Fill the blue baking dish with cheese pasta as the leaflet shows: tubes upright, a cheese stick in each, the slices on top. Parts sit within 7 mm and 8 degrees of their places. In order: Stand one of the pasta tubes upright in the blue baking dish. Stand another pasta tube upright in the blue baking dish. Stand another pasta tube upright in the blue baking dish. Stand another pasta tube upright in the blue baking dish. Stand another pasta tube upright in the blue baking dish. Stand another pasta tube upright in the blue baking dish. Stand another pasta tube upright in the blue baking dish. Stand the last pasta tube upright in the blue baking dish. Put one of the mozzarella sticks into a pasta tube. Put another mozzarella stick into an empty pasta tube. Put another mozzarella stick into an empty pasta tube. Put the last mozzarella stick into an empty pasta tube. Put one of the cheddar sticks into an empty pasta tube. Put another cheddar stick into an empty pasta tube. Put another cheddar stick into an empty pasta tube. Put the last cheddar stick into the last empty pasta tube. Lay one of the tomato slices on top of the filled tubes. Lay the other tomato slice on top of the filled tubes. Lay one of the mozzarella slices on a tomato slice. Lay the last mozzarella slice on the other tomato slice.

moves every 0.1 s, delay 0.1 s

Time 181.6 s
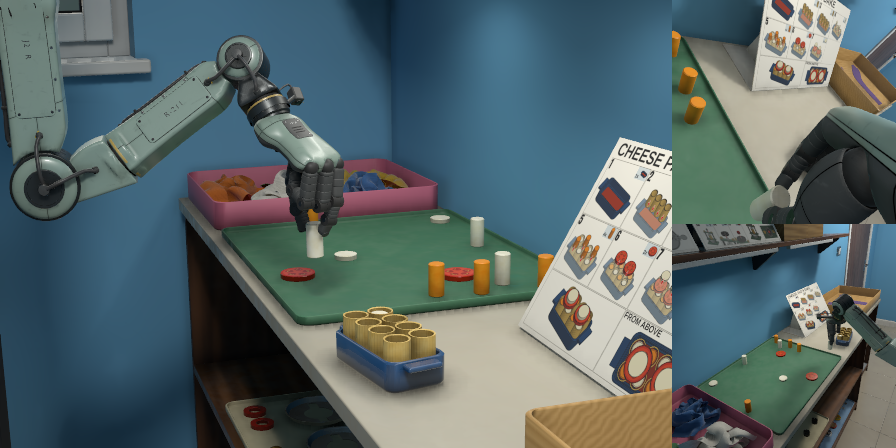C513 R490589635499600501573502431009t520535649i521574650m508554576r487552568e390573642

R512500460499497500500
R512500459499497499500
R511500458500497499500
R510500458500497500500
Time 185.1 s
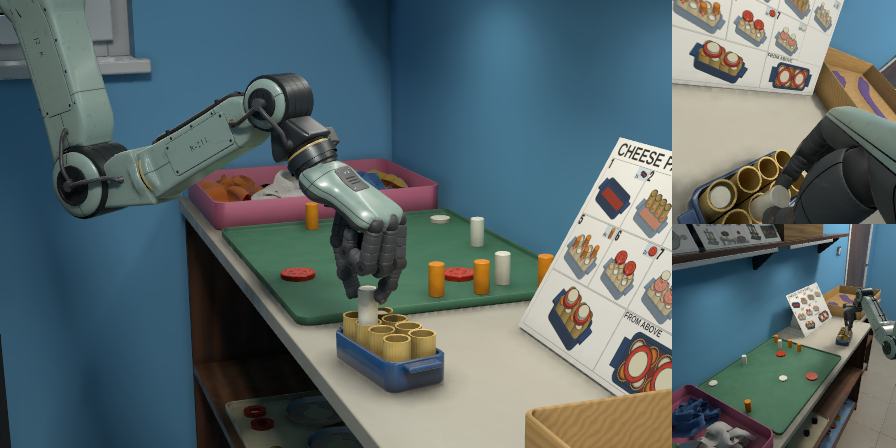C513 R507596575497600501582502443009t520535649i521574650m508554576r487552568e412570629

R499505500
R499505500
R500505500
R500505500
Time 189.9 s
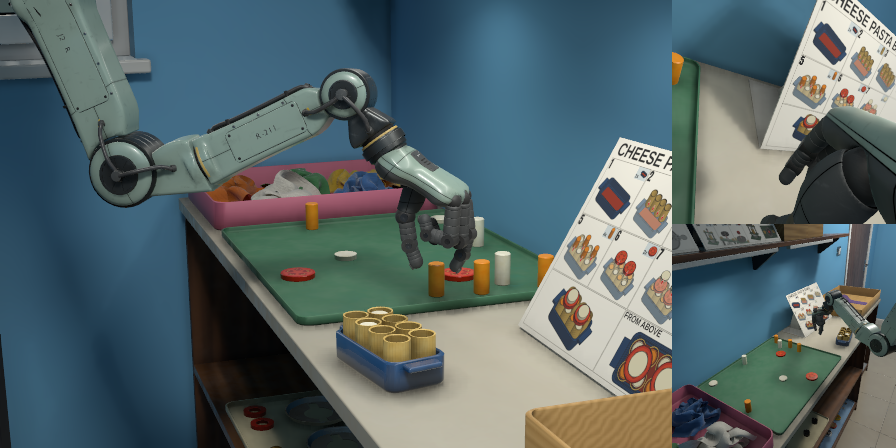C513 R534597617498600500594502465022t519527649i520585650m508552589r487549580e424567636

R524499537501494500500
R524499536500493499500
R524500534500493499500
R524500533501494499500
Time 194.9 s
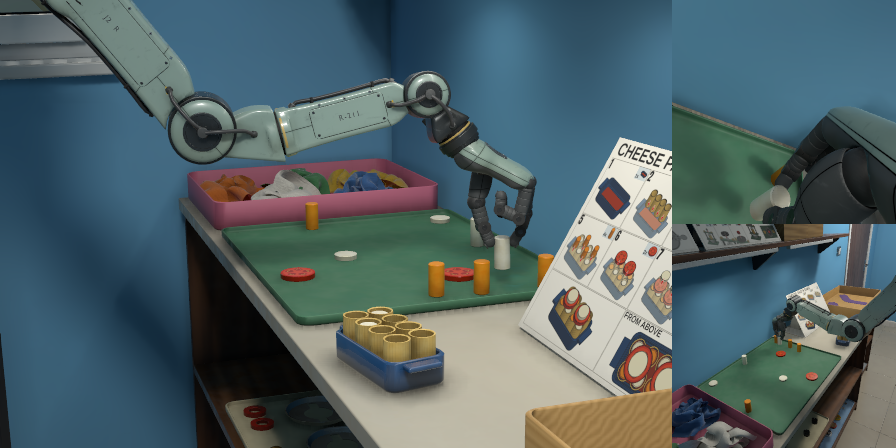C513 R563600663500600500600500492009t519535649i522574650m509553577r487550569e448555650

R496471491500501501500
R491478482500502501500
R486487473500503501500
R482494465500504501500
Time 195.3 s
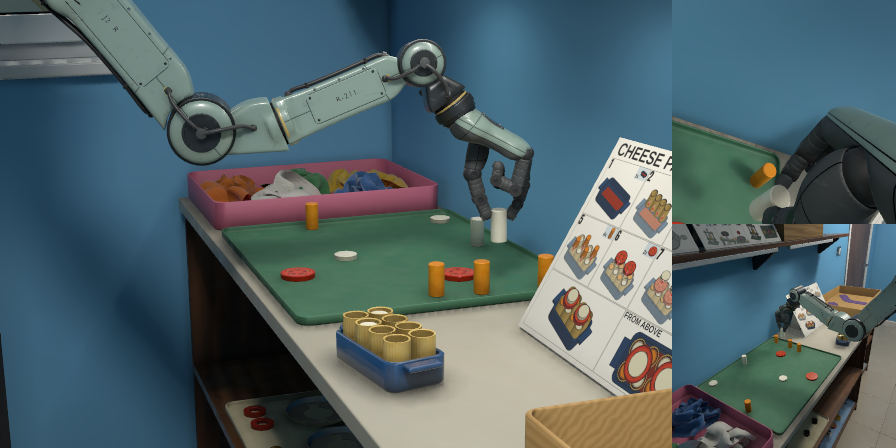C513 R561589657500600500600500490009t520535648i522574650m509554576r486551568e448555648

R480498461500504501500
R480499459500504501500
R480500459500504501500
R480501460500504501500
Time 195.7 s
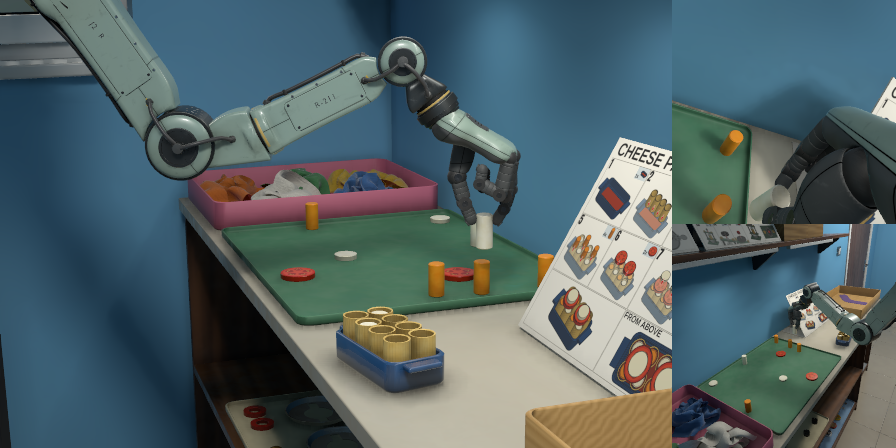C513 R552588639499600501599501484009t520536648i522574650m509554576r486551568e442559642

R480500460500505500500
R480501461499505501500
R480501461499504501500
R481501461500504501500
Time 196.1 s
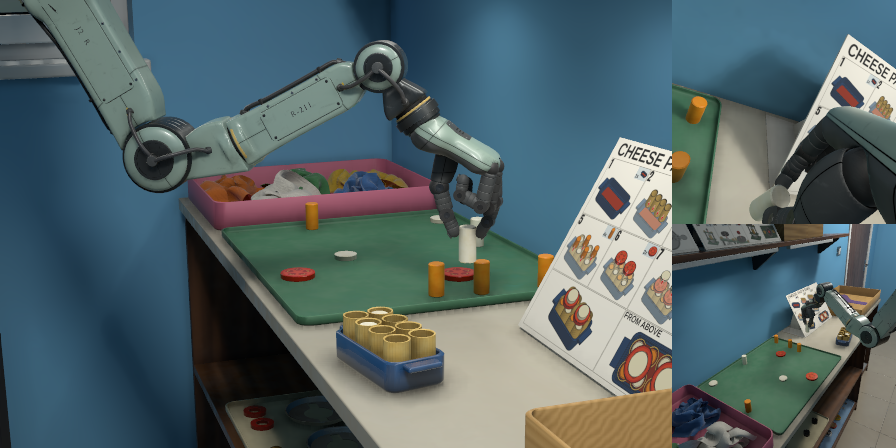C513 R544588621499600501597502477009t520536648i522574650m509554576r486551568e435562636

R481500462500505501500
R481499463500505501500
R481499462499504501500
R481499461499504500500
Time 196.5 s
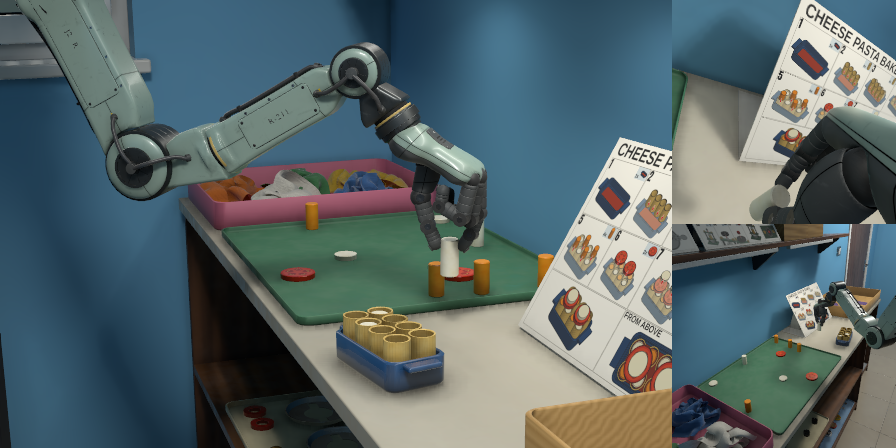C513 R536588604498600501596502471009t520536648i522574650m509554576r486551568e430564631

R480499461500504500500
R480498461500504501500
R481499463500504501500
R483501465499504501500
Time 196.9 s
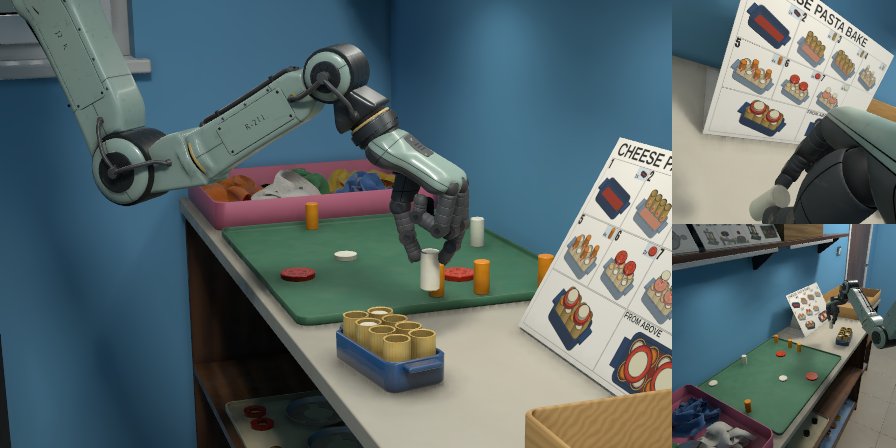C513 R527587586498600501594503465009t520536648i522574650m509554576r486551568e427565626

R484502469499504501500
R486501474500503500500
R489503481500502500500
R493507488499502501500
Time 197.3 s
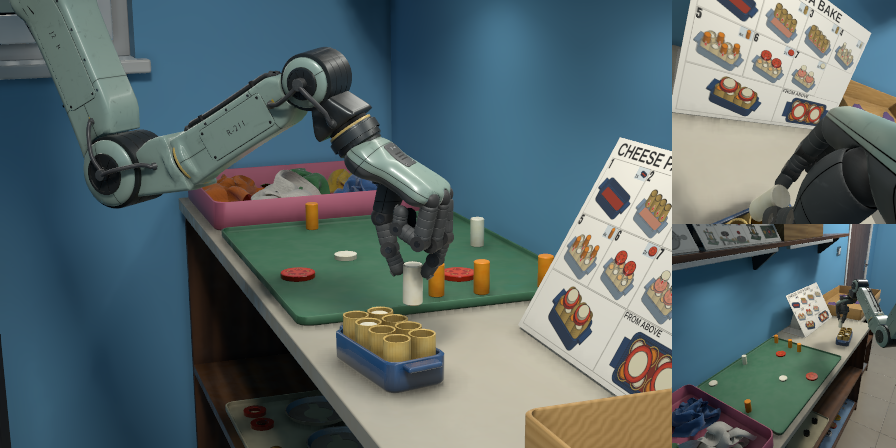C513 R521588573498600501592503460009t520536648i522574650m509554576r486551568e425565621

R497509495
R499509498
R500507499
R500503500
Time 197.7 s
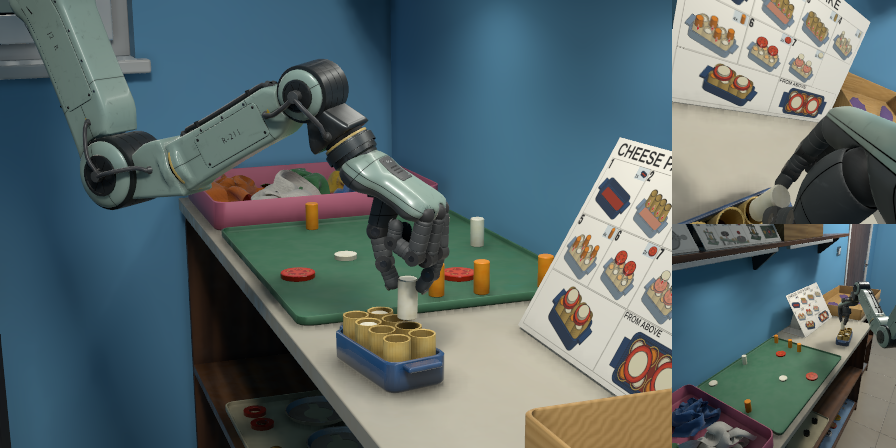C513 R520592571497600501591503459009t520536648i522574650m509554576r486551568e423565621

hold
hold
R500500500500500499500
R500501499
R500501499499500499500
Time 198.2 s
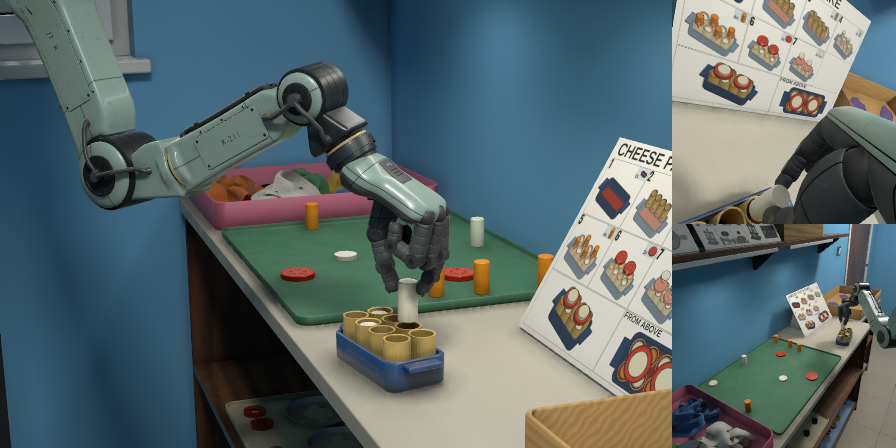C513 R520593571497600501591503459009t520536648i522574650m509554576r486551568e423565621

R500501499499500498500
R500502500
R499503500
R500503500
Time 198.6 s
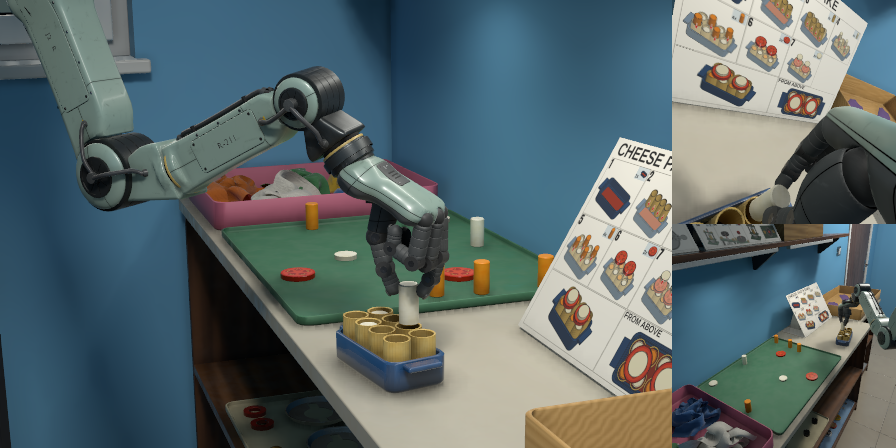C513 R520593570499600500591501459009t520536648i522574650m509554576r486551568e422566622

R500503500
R499502500
R499502500
R500503500
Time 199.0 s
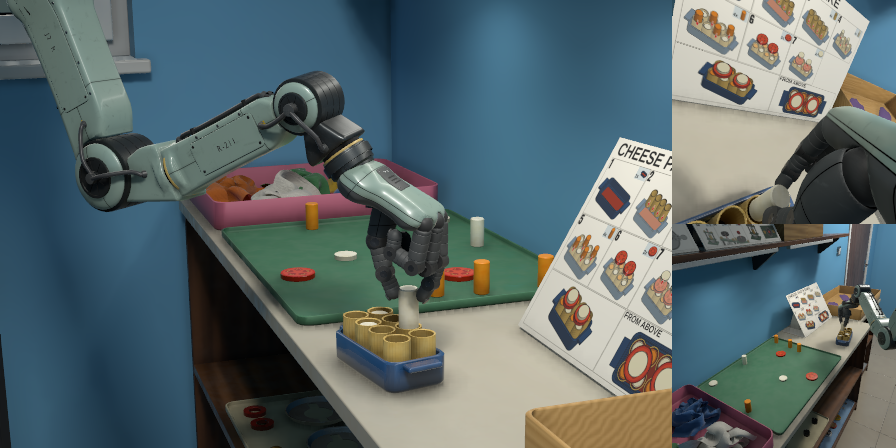C513 R520595570499600500591501459009t520536648i522574650m509554576r486551568e421566622

R500504500
R500505501
R500505501
R500505500
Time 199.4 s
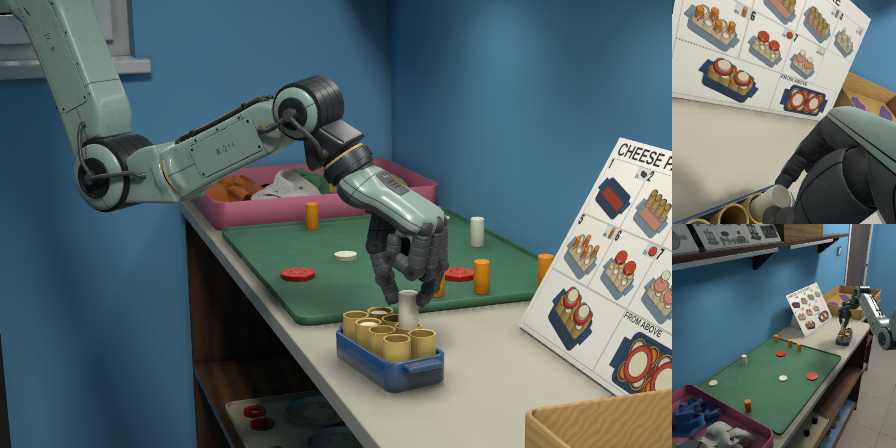C513 R520596570499600500591501459009t520536648i522574650m509554576r486551568e421566622

R501505500
R500505500
R499504500
R499504500
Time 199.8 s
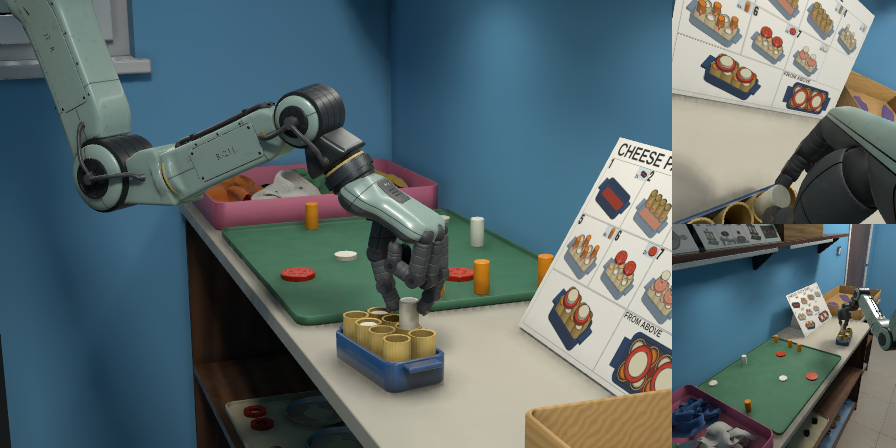C513 R520599570499600500591501459009t520536648i522574650m509554576r486551568e421566622

R500504501
R501504501
R501505500
R500504500
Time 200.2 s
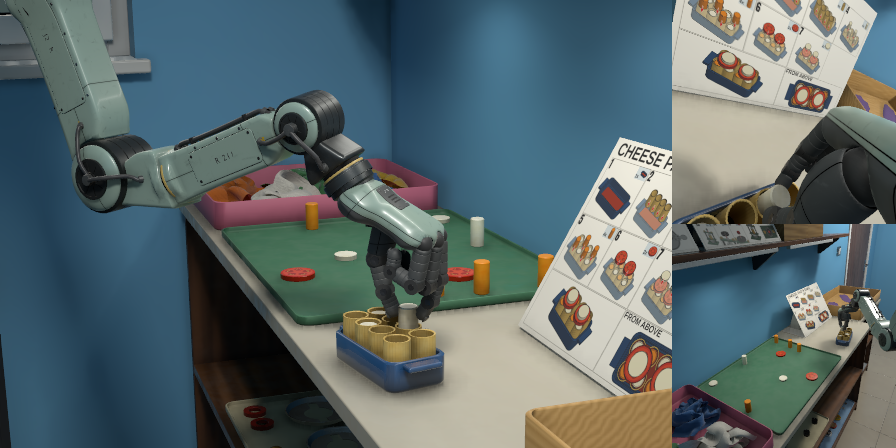C513 R520601570499600500591501459009t520536648i522574650m509554576r486551568e420567623

R499503500
hold
R500501500
R500501500
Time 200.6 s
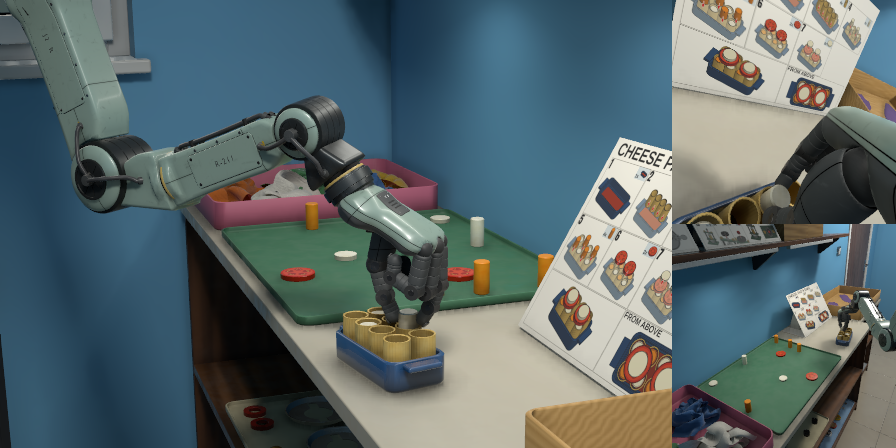C513 R520602570499600500591501459009t520536648i522574650m509554576r486551568e420567623

hold
R500500500
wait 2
Rt501505499i500495499
R500500500t500501500i500499500
